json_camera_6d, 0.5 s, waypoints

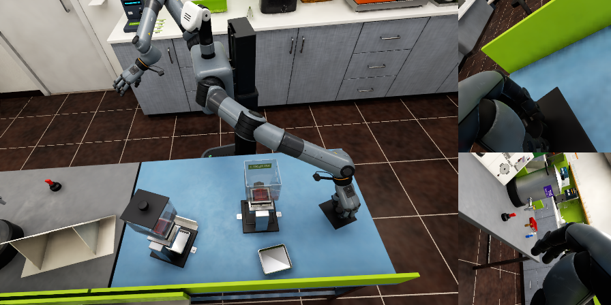R -515 -327 1181, -53 41 74, -51 54 -66, 86, tips 16 -4 124, 28 98 125, 6 98 124, -17 98 121. L 434 229 910, 7 62 78, -40 -70 59, 19, tips 16 -27 123, 25 -62 125, 6 -63 125, -13 -56 121. Base. Camera 1707, -7 -62 -78
{"right": {"position": [-0.515, -0.327, 1.181], "rotation": [0.677, 0.732, 0.073, -0.515, 0.543, -0.663], "gripper": 0.086, "thumb": [0.016, -0.004, 0.124], "index": [0.028, 0.098, 0.125], "middle": [0.006, 0.098, 0.124], "ring": [-0.017, 0.098, 0.121]}, "left": {"position": [0.434, 0.229, 0.910], "rotation": [-0.913, 0.355, -0.202, -0.402, -0.698, 0.592], "gripper": 0.019, "thumb": [0.016, -0.027, 0.123], "index": [0.025, -0.062, 0.125], "middle": [0.006, -0.063, 0.125], "ring": [-0.013, -0.056, 0.121]}, "base": [0.000, 0.000, 0.000]}

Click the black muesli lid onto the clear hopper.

{"right": {"position": [-0.516, -0.327, 1.182], "rotation": [0.678, 0.731, 0.073, -0.515, 0.543, -0.663], "gripper": 0.086, "thumb": [0.016, -0.004, 0.124], "index": [0.028, 0.097, 0.124], "middle": [0.006, 0.098, 0.124], "ring": [-0.017, 0.098, 0.121]}, "left": {"position": [0.386, 0.116, 0.767], "rotation": [-0.670, 0.616, -0.415, -0.738, -0.493, 0.460], "gripper": 0.004, "thumb": [0.020, -0.053, 0.114], "index": [0.024, -0.045, 0.119], "middle": [0.006, -0.053, 0.121], "ring": [-0.014, -0.055, 0.121]}, "base": [0.000, 0.000, 0.000]}
